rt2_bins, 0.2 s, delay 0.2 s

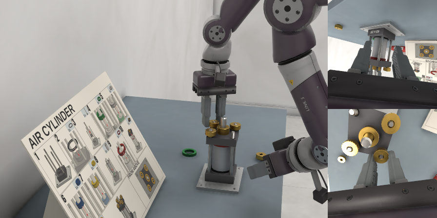R 518 -39 140, 0 1 -100, 82 57 1, 24. L 367 73 88, 66 -48 -57, 59 81 0, 42. Base. Camera 173 1162 633, 34 -87 -35, -93 -37 1

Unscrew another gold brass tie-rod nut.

0 129 132 128 128 126 219 255 128 128 128 128 128 128 142 128 128 128
